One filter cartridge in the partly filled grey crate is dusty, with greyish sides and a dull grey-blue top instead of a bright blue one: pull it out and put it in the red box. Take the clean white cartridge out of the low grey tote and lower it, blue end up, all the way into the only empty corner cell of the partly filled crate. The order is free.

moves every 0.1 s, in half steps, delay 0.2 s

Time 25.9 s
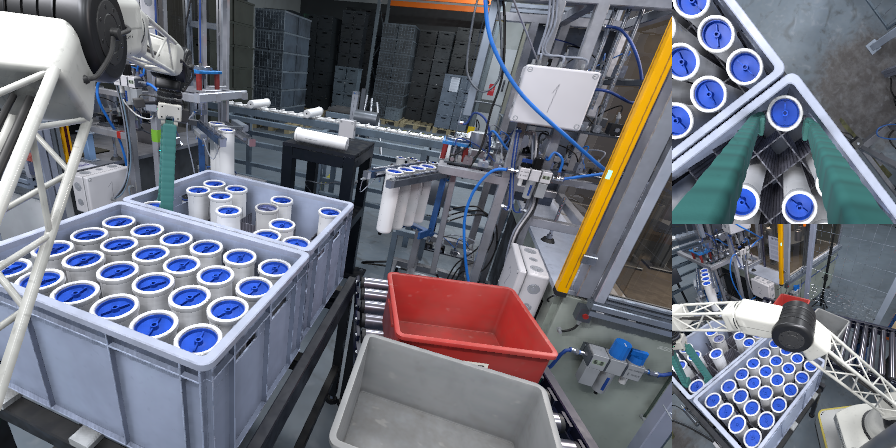C524 R382618505490599495456500590085e410501383

R500474500
R502468499
R502466499
R500466500
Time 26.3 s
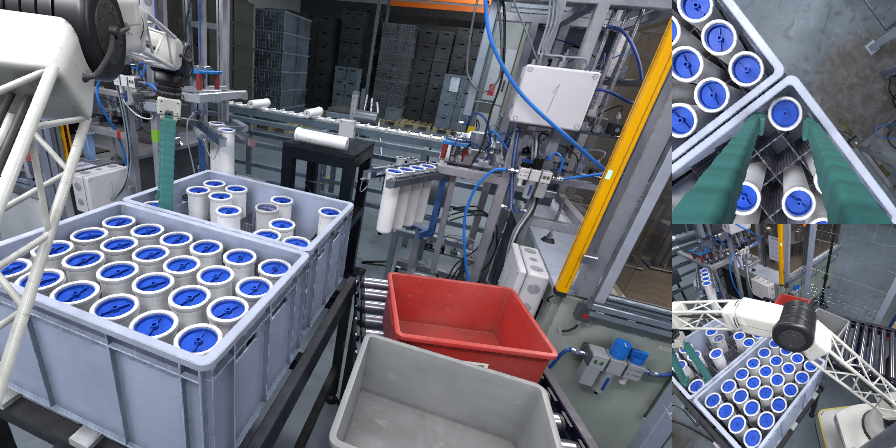C524 R382614505490599496456500590085e410500382

R498464501
R498464501
R500464500
R500468500
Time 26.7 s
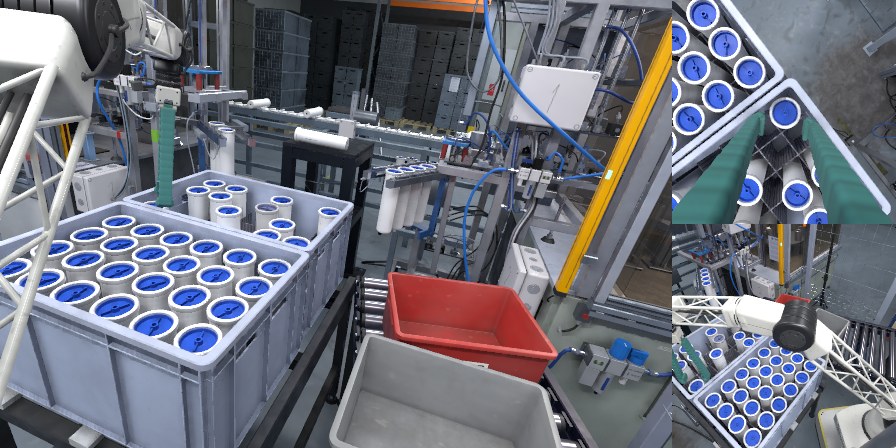C524 R382607505490599496456500590085e410500382

R502472499
R501480497
R501484497
R499490498
